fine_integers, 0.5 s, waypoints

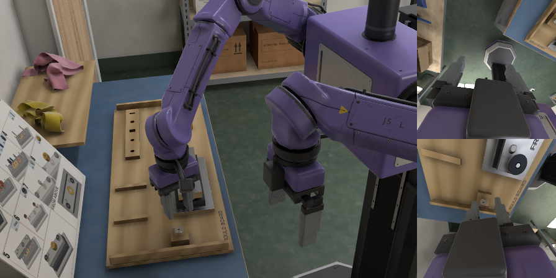R 522 5 92, -1 0 -100, -98 -19 1, 38. L 402 287 269, 0 0 -100, 0 -100 0, 94. Base. Camera 707 806 837, -26 -78 -57, -94 35 -5
52174,472,9241,24165,-19929,-66,3778,40191,28675,26864,31415,3,8,9400,0,0,0

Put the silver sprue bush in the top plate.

53035,2260,5967,24733,-19369,-29,3778,40110,28640,26901,31416,2,8,9400,13,5,-1
